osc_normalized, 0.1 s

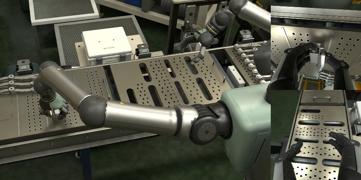R 572 76 283, -9 65 -76, 99 13 0, 74, tips 0 -47 145, 23 45 147, 0 45 146, -23 102 129. L 458 697 170, 24 -10 -97, 3 100 -10, 25, tips 0 22 144, 23 -16 146, 0 -21 147, -23 -20 146. Camera -620 670 1347, 68 -20 -70, -25 -97 3

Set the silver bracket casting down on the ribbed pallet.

[0.000, 0.000, 0.000, 0.000, 0.000, 0.000, -0.19, 0.000, 0.000, 0.000, 0.000, 0.000, 0.000, 0.000, 0.000, 0.000, 0.000, 0.000, 0.000, 0.000, 0.001, -0.009, 0.000, 0.000, 0.000, 0.84, 0.000, 0.000, 0.000, 0.000, 0.000, 0.000, 0.000, 0.000, 0.000, 0.000, 0.000, 0.000]
